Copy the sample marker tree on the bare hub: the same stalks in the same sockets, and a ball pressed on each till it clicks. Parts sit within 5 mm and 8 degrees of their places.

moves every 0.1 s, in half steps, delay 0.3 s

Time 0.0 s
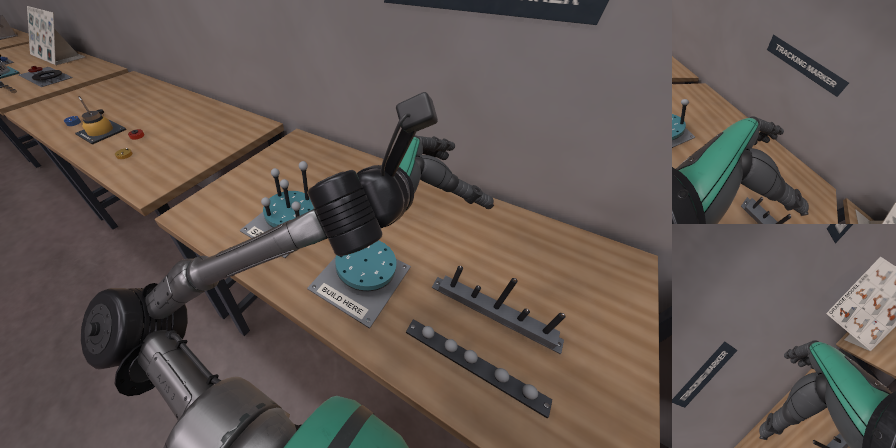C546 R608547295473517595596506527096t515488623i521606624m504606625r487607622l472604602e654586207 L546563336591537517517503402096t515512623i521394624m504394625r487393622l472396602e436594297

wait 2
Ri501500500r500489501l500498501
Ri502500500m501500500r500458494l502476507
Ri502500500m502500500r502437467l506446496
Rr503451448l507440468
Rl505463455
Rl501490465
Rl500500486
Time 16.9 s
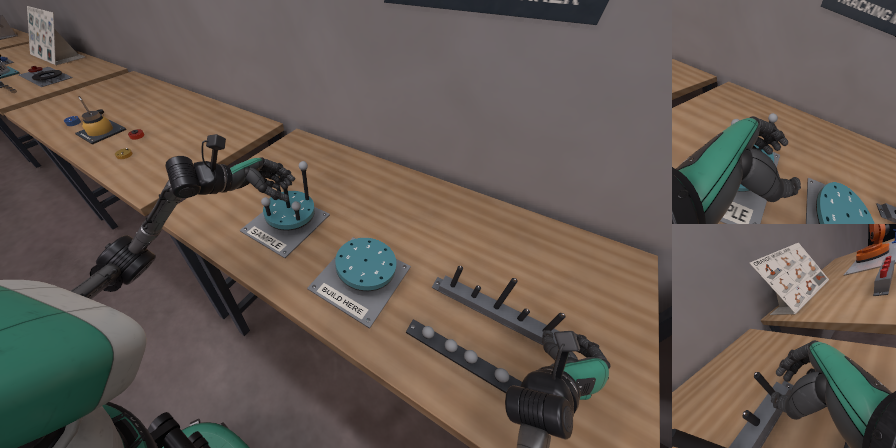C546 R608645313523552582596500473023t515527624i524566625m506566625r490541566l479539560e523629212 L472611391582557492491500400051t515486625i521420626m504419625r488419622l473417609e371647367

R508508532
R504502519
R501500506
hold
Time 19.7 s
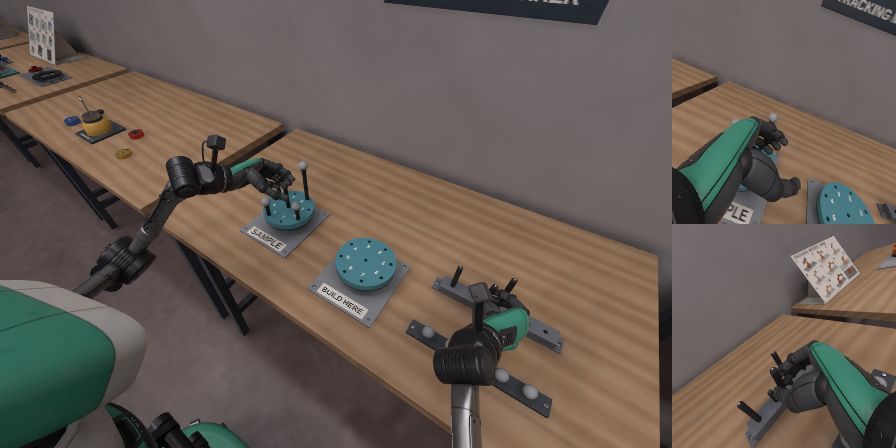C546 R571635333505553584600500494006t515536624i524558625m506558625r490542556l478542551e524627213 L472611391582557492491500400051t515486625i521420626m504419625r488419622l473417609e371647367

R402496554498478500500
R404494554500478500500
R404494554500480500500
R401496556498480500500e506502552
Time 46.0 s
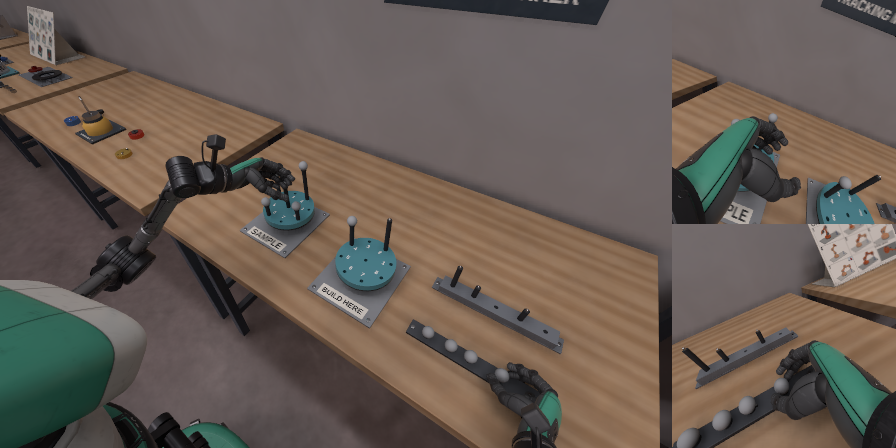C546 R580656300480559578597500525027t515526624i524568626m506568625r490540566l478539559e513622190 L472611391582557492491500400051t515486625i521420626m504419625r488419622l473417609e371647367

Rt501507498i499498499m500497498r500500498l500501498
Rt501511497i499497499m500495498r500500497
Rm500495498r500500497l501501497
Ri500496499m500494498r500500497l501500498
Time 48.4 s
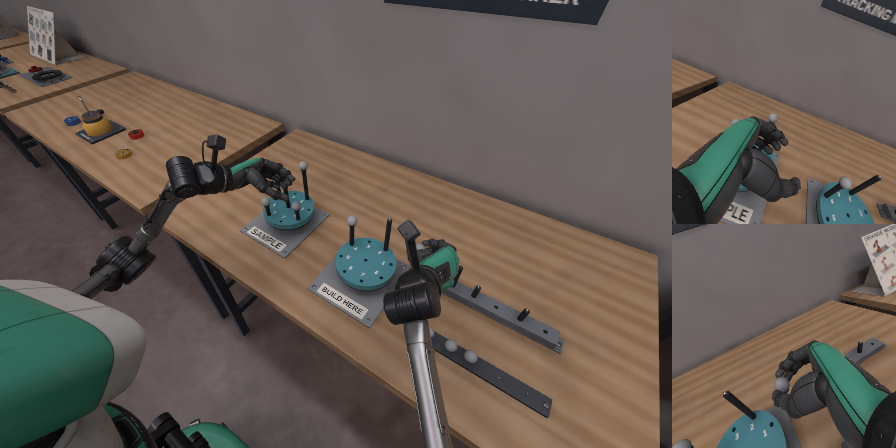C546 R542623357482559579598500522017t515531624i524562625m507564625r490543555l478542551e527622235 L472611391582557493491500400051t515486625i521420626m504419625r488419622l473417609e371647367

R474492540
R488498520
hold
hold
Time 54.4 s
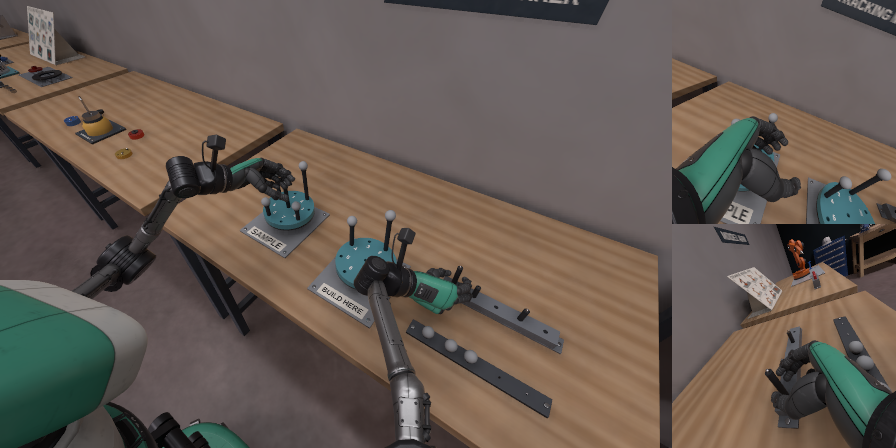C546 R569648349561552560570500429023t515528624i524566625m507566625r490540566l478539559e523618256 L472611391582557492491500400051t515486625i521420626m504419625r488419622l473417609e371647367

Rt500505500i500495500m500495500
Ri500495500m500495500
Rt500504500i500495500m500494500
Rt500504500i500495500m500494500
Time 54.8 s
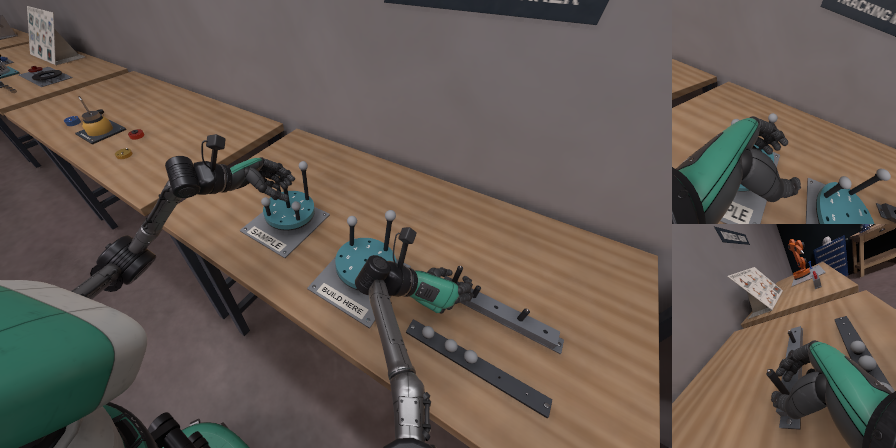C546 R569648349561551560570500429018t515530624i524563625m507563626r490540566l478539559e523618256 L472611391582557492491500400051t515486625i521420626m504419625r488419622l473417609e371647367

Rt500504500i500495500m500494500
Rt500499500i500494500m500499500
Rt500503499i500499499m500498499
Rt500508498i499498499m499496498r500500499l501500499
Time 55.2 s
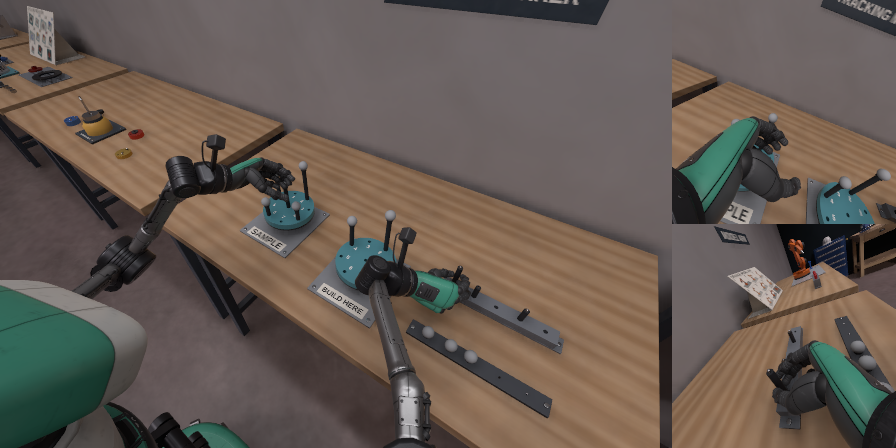C546 R569648349561551560570500429009t515534625i524558626m507557626r490540566l478539559e523618256 L472611391582557492491500400051t515486625i521420626m504419625r488419622l473417609e371647367

Rt501511497m499495498r500500497l501500497
Ri499497499
Ri499495498r500500497l501500497
R500496500m500494497r500500497
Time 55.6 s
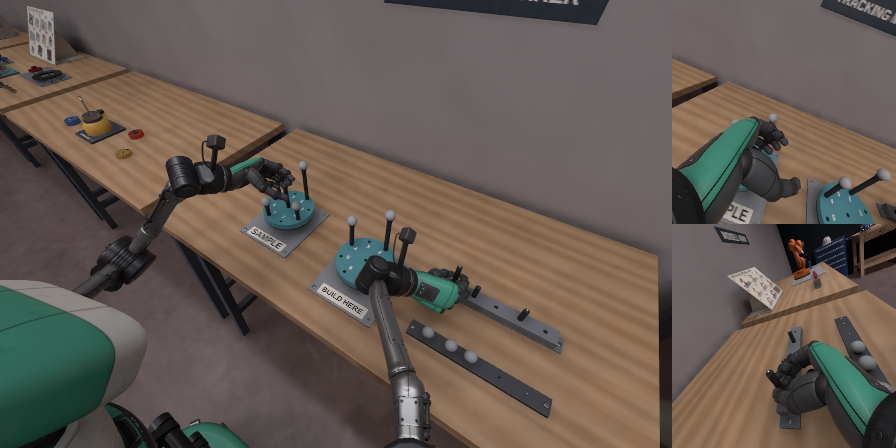C546 R569648349561551560570500429007t515534624i524557626m506556626r490540565l479539559e523618256 L472611391582557492491500400051t515486625i521420626m504419625r488419622l473417609e371647367

R500480500l500500498
R496460497m500495498r500500497l500500498
R486450487500494500500
R472454478500488500500r500501497l500501498
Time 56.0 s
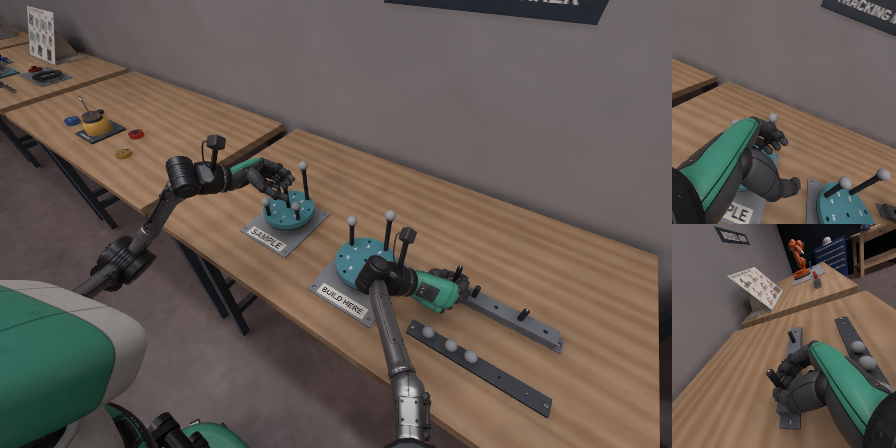C546 R569647349561552560570500429007t515535624i524557625m506556625r490540561l479540555e523618256 L472611391582557492491500400051t515486625i521420626m504419625r488419622l473417609e371647367

R458466484500478500500
R447478500498470502500
R445486509498464502500r500501499l500501498
R448492514498462500500
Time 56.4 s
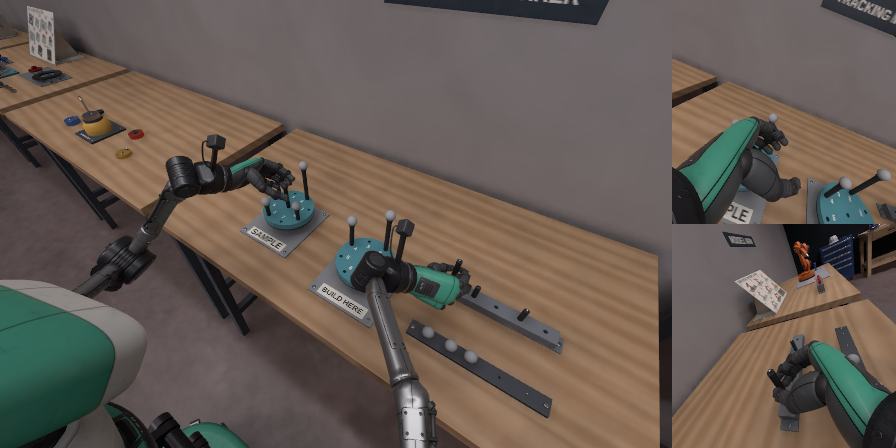C546 R565638347557551564574500433007t515535624i524557625m506556626r490540558l479540553e524615251 L472611391582557492491500400051t515486625i521420626m504419625r488419622l473417609e371647367

R452494515498462500500
R456494518498462502500r499501499
R456494518498462502500
R458494518498462500500
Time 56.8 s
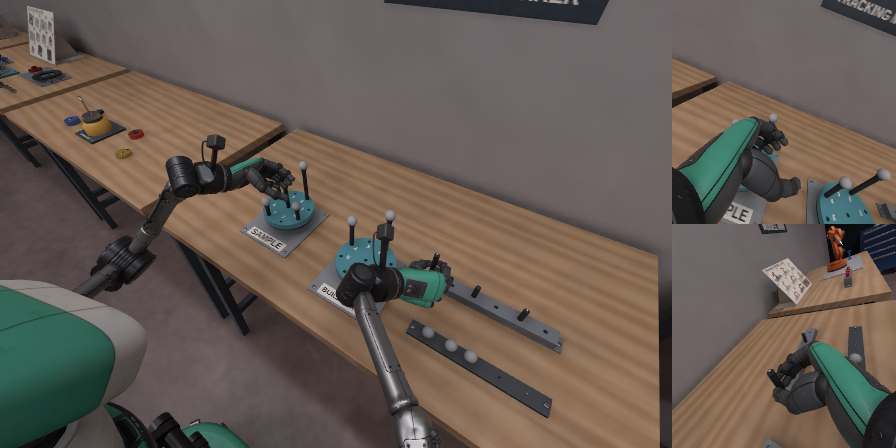C546 R553636349539553576589499455007t515535624i524557625m506556626r490541557l478541551e526614243 L472611391582557492491500400051t515486625i521420626m504419625r488419622l473417609e371647367

R457496520498462500500
R455496522498462502500e500494480
R453498521498462502500
R449496522498462502500
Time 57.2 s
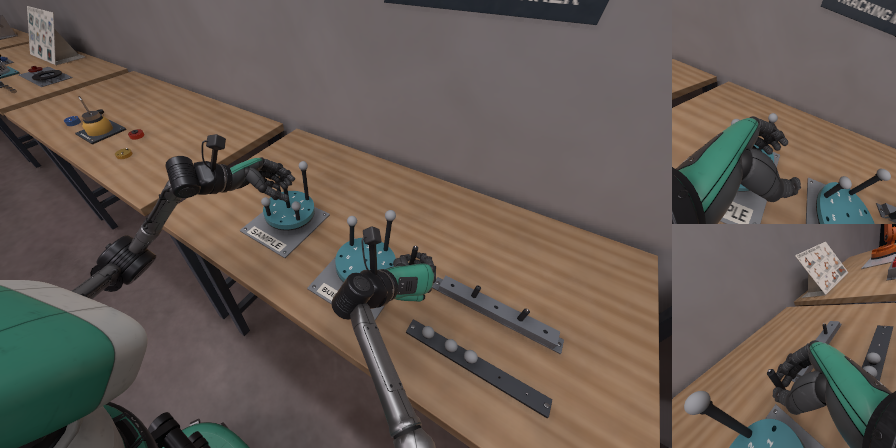C546 R541634354513554583599499485007t515535624i524557625m506556626r490542556l478541551e526615236 L472611391582557492491500400051t515486625i521420626m504419625r488419622l473417609e371647367

R440500527498464502500
R435502532500468500500
R444508528500480500500
R458512518
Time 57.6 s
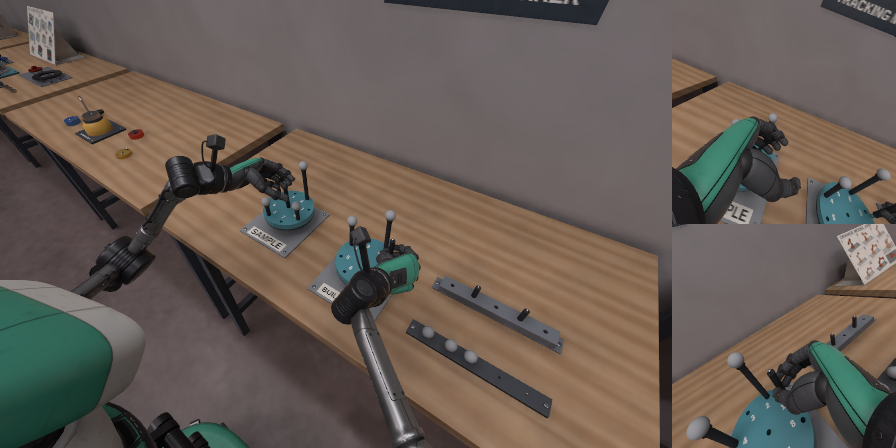C546 R529634360490556582599500512007t515535624i524557625m506556626r490542556l478541551e526614235 L472611391582557492491500400051t515486625i521420626m504419625r488419622l473417609e371647367

R478508508
hold
R500500500
hold
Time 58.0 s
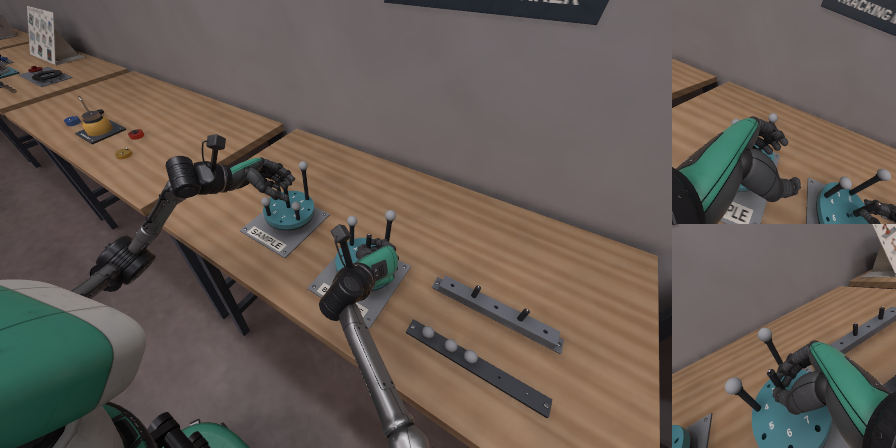C546 R519636364483556581598500521007t515535624i524557625m506556626r490542556l478541551e526615239 L472611391582557492491500400051t515486625i521420626m504419625r488419622l473417609e371647367

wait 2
R502500500
R502504500
R500508500t500509497r500501499
R500510500
R500508498
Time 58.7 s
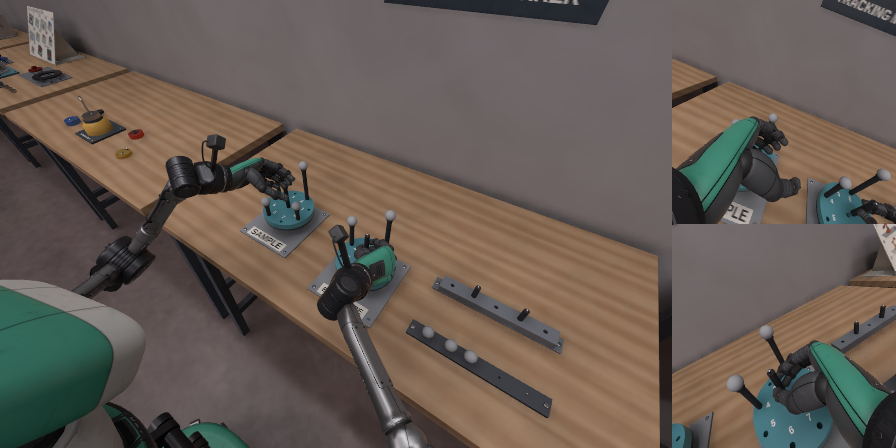C546 R520636364483556581598500521007t515535624i524557625m506556626r490542556l478541551e526615239 L472611391582557492491500400051t515486625i521420626m504419625r488419622l473417609e371647367

R500508498
R500510500
R500512500
R500510500
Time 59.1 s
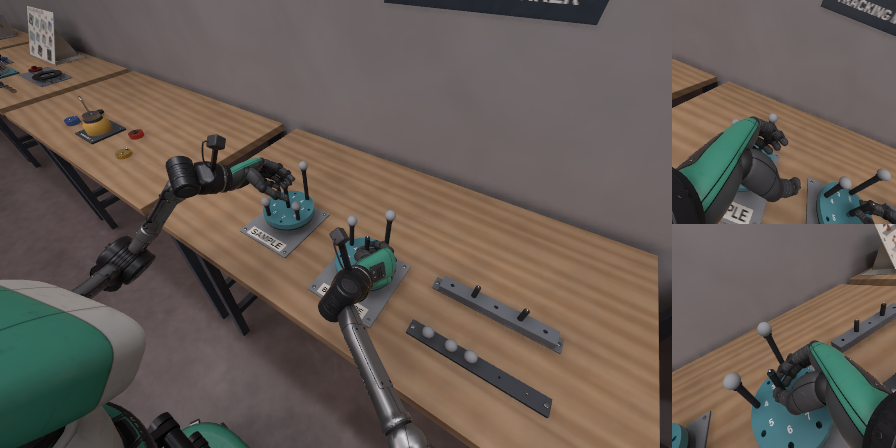C546 R520638364483556581598500521007t515535624i524557625m506556626r490543556l478541551e526616239 L472611391582557492491500400051t515486625i521420626m504419625r488419622l473417609e371647367

R498506500
hold
hold
hold
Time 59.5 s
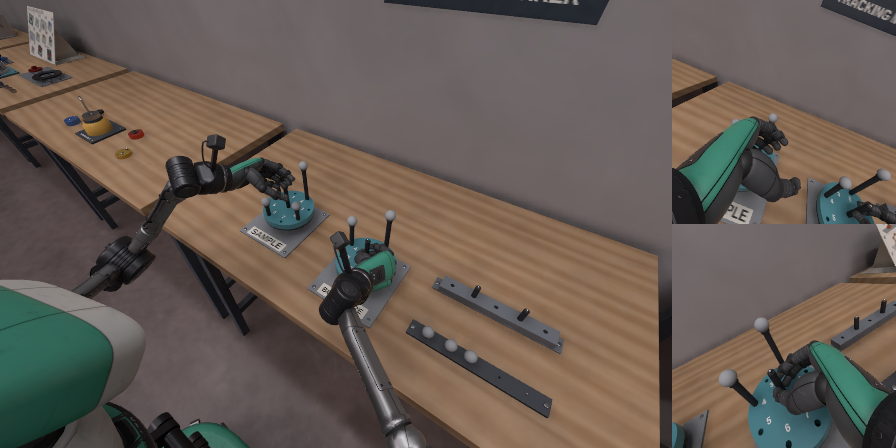C546 R520641364483556581598500521006t515535624i524557625m506556626r490543556l478541551e526617239 L472611391582557492491500400051t515486625i521420626m504419625r488419622l473417609e371647367

R500500500t500505499i500498499m500498499
Rt499500500i500500501m500499500
R500500498t500499500i500501500m500501500
R504500493t500499500i500502500m500502500
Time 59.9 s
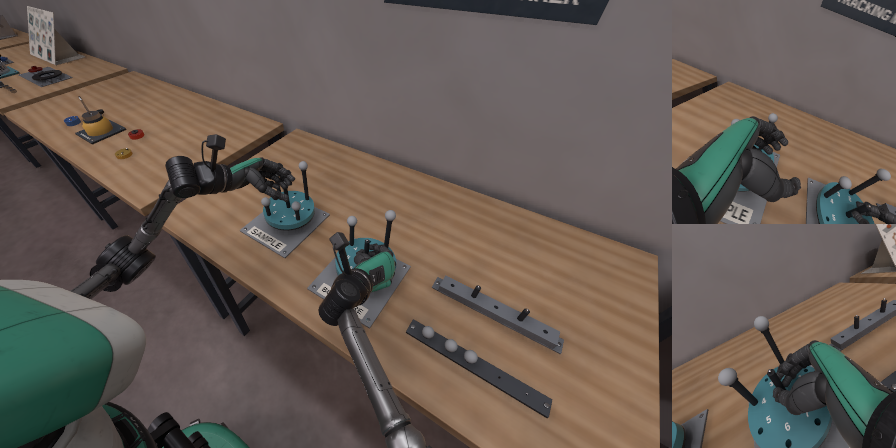C546 R520641364483556581598500521007t515534624i524557625m506556626r490543556l478541551e526617239 L472611391582557492491500400051t515486625i521420626m504419625r488419622l473417609e371647367

R511500476t500498500m500503500e501494474
R521498457500498500500t500497500i500503500m500503500
R540500434t500492500i500509500m500510500r500499504l500499503
R557504420t500488500i500514500m500515500
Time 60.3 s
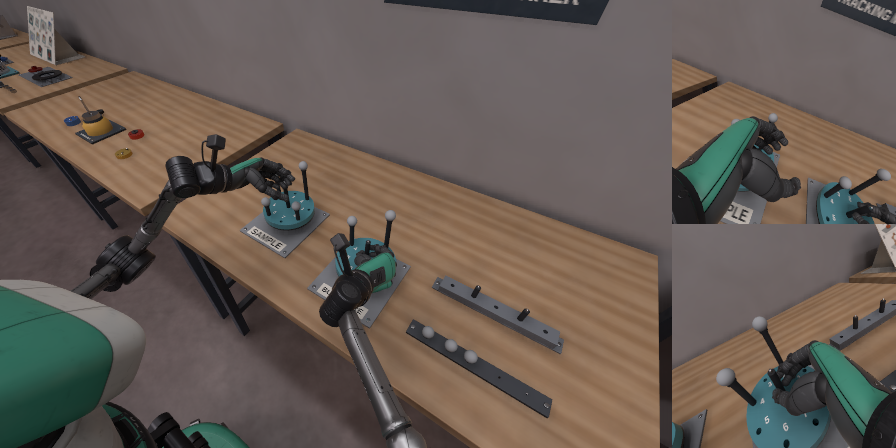C546 R521641362483556581598500521011t515532624i524559626m507558626r490543556l478541551e526616236 L472611391582557492491500400051t515486625i521420626m504419625r488419622l473417609e371647367

R569508412498498500500t500491500r500498507l501498506
R572508412m500506500l501499503
R572508414498498500500r500500503
R570508414498498500500r500500502l500500502
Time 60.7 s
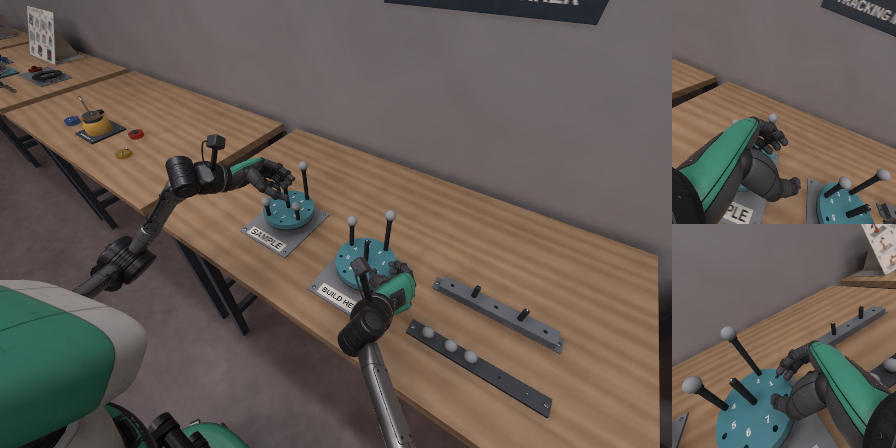C546 R530642349482556581598500521032t515523625i524570626m507570626r490542559l478540553e526618223 L472611391582557492491500400051t515486625i521420626m504419625r488419622l473417609e371647367

R571506412498496500500r500500502
R572506412496496499500r500500502
R572508412r500500502l500500502
R570510414
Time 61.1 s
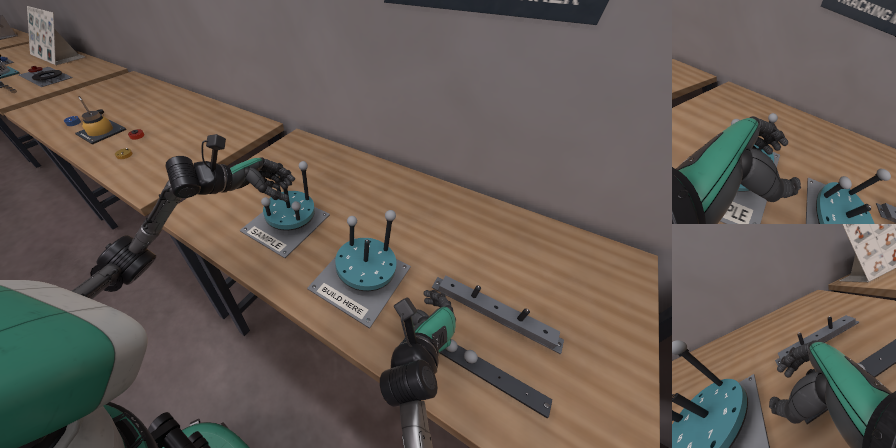C546 R545644330481557580597500523038t515520624i524573626m507573626r490541564l478539557e521621204 L472611391582557492491500400051t515486625i521420626m504419625r488419622l473417609e371647367

R570510416498498500500
R565512421
R550514443l501500500e486510479
R533516466
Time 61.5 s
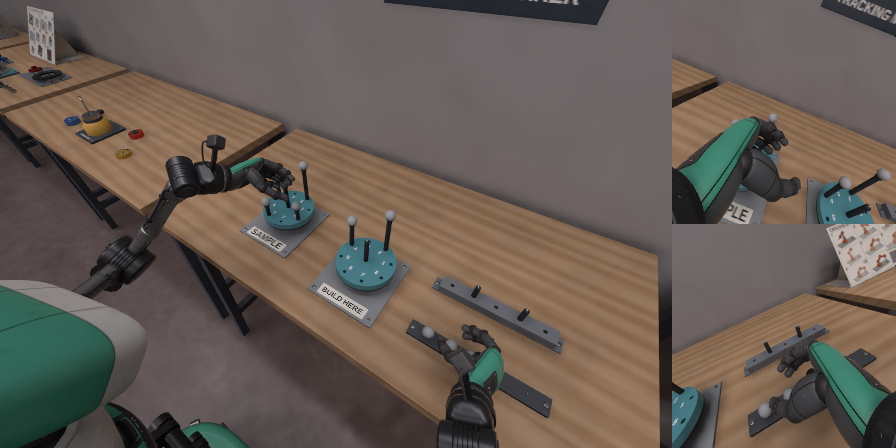C546 R560646312480558579597500525038t515520624i524573626m507573626r490541566l478539559e513624191 L472611391582557492491500400051t515486625i521420626m504419625r488419622l473417609e371647367

R517510487
hold
hold
hold
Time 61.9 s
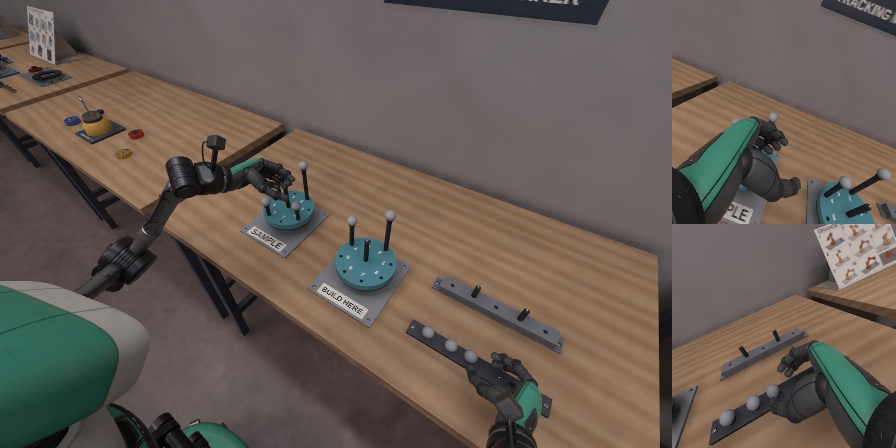C546 R570649301479559578597500525038t515520624i524573626m507573626r490541566l479539559e510625186 L472611391582557492491500400051t515486625i521420626m504419625r488419622l473417609e372648367

R496506507
R495514517
R491522527
R489526533
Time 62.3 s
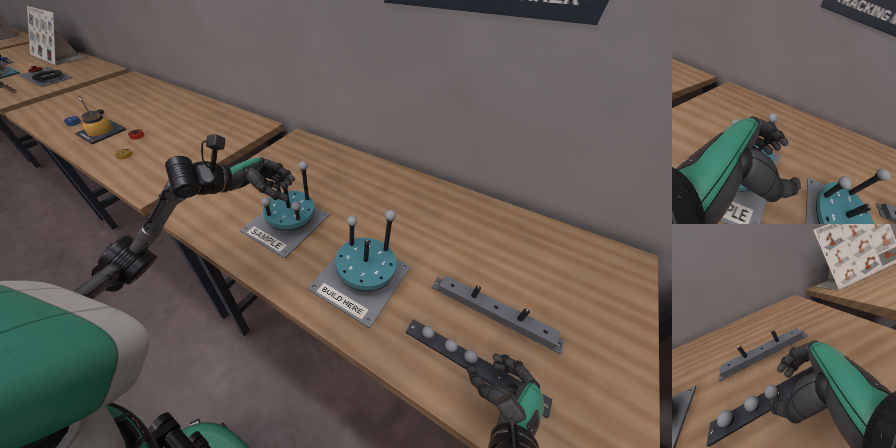C546 R570649302480559578597500525038t515520624i524573626m507573626r490541566l479539559e510625186 L472611391582557492491500400051t515486625i521420626m504419625r488419622l473417609e372648367

R493524527
R495518517
R496510507
hold
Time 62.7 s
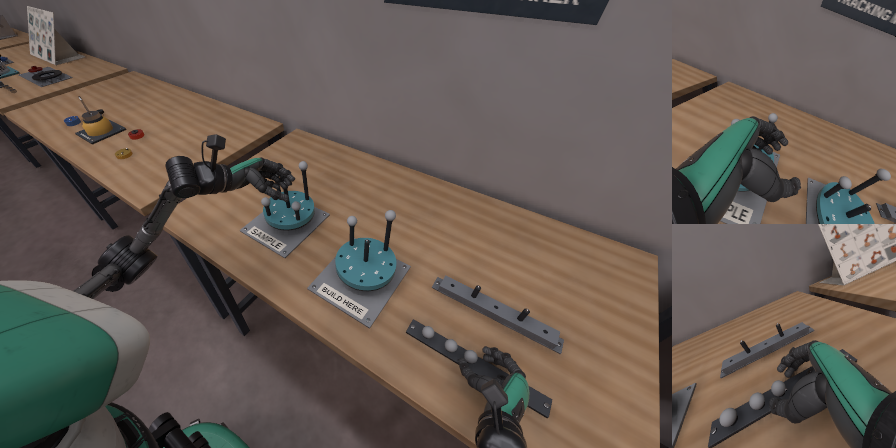C546 R568654307479559578597500525038t515520624i524573626m507573626r490541566l479539559e512625189 L472611391582557492491500400051t515486625i521420626m504419625r488419622l473417609e372648367

hold
Rt500503500i500497500m500496500
Rt500509500i500491500m500490500
Rt500502500i500499500m500498500
R500498500t501507498i499496499m500497498r500500499l500500499
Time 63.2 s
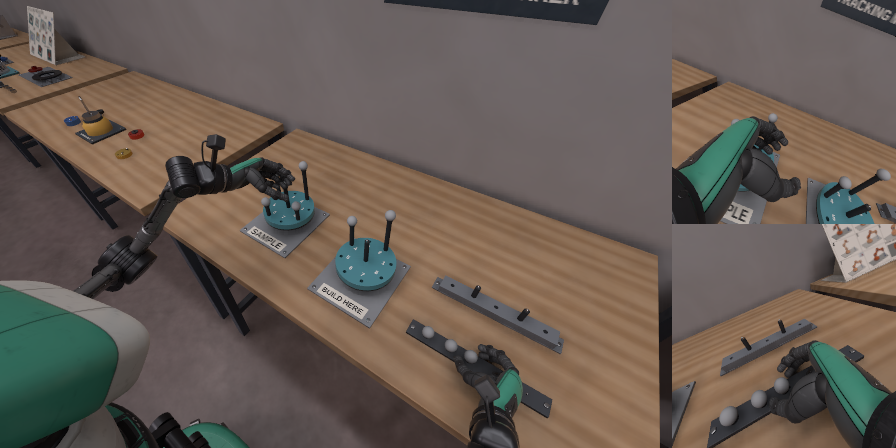C546 R568656308480559578597500525038t515520624i524573626m507573626r490541566l479539559e513625190 L472611391582557492491500400051t515486625i521420626m504419625r488419622l473417609e372648367

Rt500503500i500495500m500495500r500499500l500499500
Ri500495500m500495500
Rt500502501i500496500m500496500l500500501
Rt500502499i500500499m500499499r500500499l500501500
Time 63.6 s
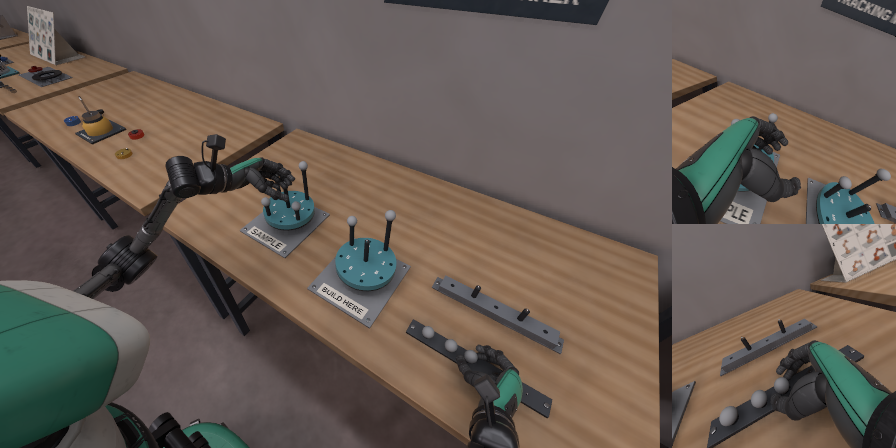C546 R568656308480559578597500525025t515527624i524568625m507567625r490540566l479539559e513625190 L472611391582557492491500400051t515486625i521420626m504419625r488419622l473417609e372648367

Rt500507498i499498499m499497498r500501498l500501498
Rt501512496i499496498m499495497r500500497l501500497
Ri499496499r500500497l501500497
Ri500496499m500493498r500500497
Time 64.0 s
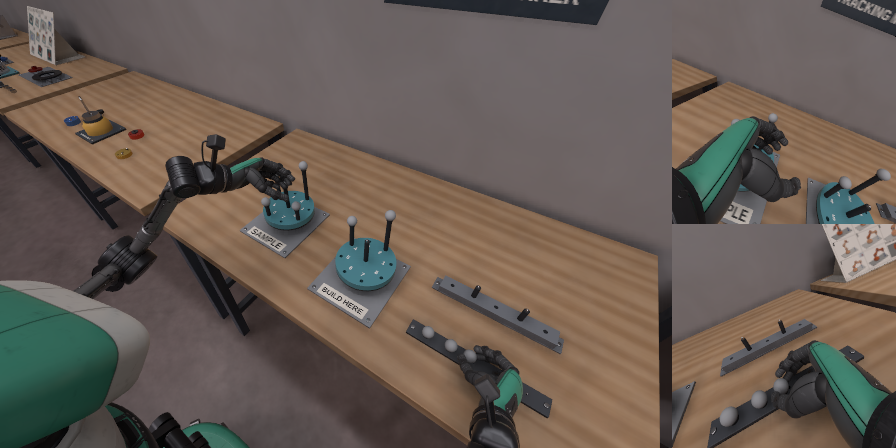C546 R568656309480559578597500525020t515528624i524563625m507564625r490540566l478539559e513625190 L472611391582557492491500400051t515486625i521420626m504419625r488419622l473417609e372648367

R500496500r500500497l501500498
R500480498t500509498r500500497l500501498
R498462502t499506499i500499500m500495498r500500497l500500498
R489456512r500501497l500500498
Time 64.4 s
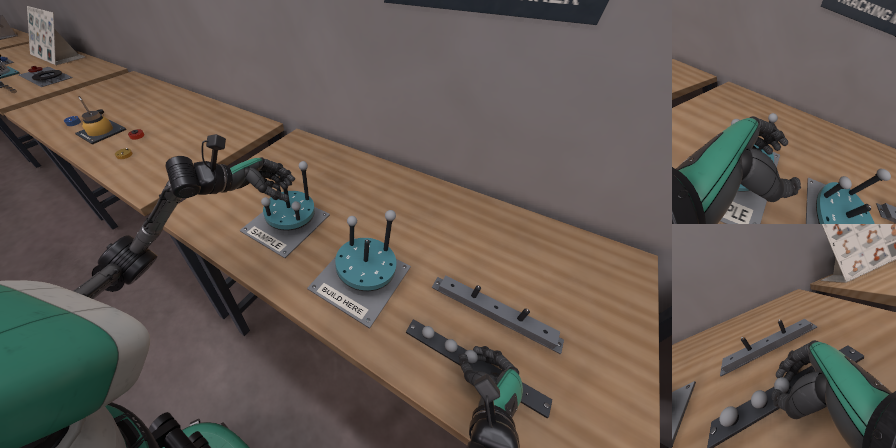C546 R568656309480559578597500525017t516531623i523562624m506564625r490540562l479539556e513625190 L472611391582557492491500400051t515486625i521420626m504419625r488419622l473417609e372648367

R476458526l500501498
R458458549t500508498i499498500r500501498l500501498
R440460566500502500500
R432462576e526484544
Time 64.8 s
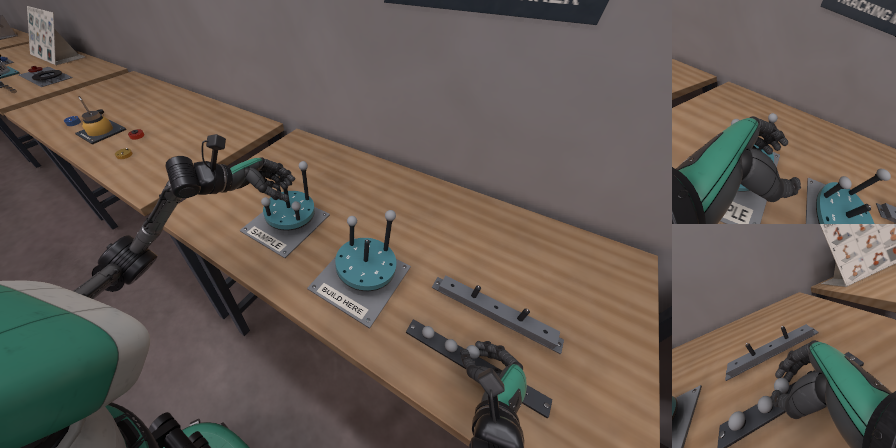C546 R566649310480559578597500525018t515530624i524562624m506564625r490540559l479540553e514624191 L472611391582557492491500400051t515486625i521420626m504419625r488419622l473417609e372648367

R429464578500502500500t500509498i500497499m500494498r500501499l500501499e530480553
R429464580e531478561
R429468578500502500500e529478569
R431466580t500508498i500498500m500494499r499501499e525474570
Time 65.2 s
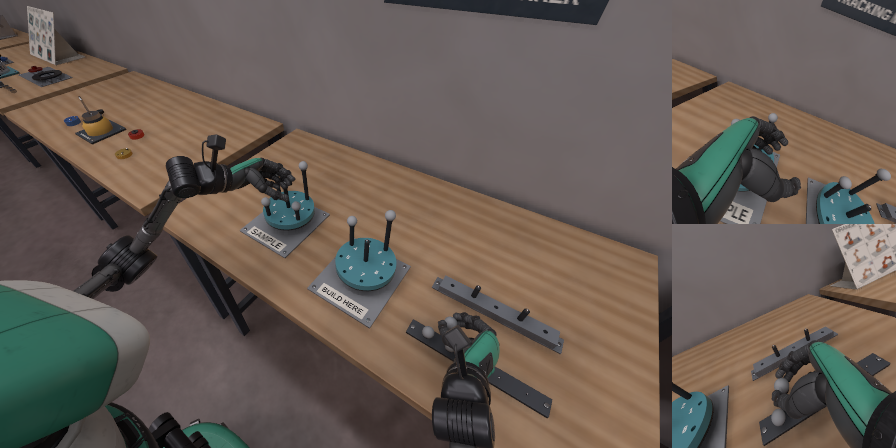C546 R554640324480559578597500524018t515530624i523561625m506564625r490541557l478541552e519621200 L472611391582557492491500400051t515486625i521420626m504419625r488419622l473417609e371647367

R431464580500502498500
R429464578502504500500
R428468575
R432468576500502500500e505468587
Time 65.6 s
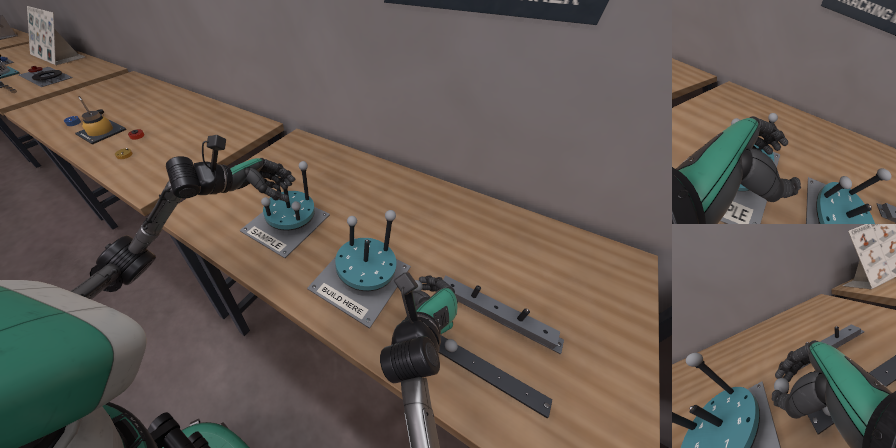C546 R539633341481559579597500523017t515530624i524561625m506564626r490542556l478542551e524616216 L472611391582557492491500400051t515486625i521420626m504419625r488419622l473417609e371647367

R437474573
R450484557
R466496538
R484498519
